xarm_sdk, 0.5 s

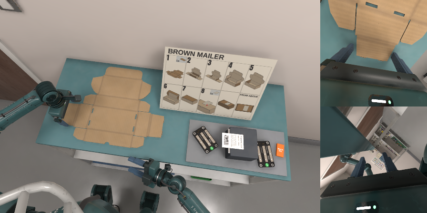R 296 -58 3, 26 94 -24, -62 -3 -79, 50. L 484 262 20, 0 0 -100, -100 0 0, 110. Base. Camera 194 -191 938, 38 5 -93, 14 -99 0
right.set_servo_cartesian([295.8, -58.5, 3.2, -106.7, 34.7, -25.5])
right.set_gripper_position(386)
left.set_servo_cartesian([483.7, 262.4, 20.2, -180.0, -0.2, -90.0])
left.set_gripper_position(850)
base.move(0.0, 0.0, 0.0)

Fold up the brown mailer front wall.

right.set_servo_cartesian([295.8, -58.3, 3.4, -106.8, 34.8, -25.5])
left.set_servo_cartesian([484.2, 262.6, 10.0, -179.7, -0.1, -90.0])
left.set_gripper_position(772)
base.move(0.0, 0.1, 0.0)
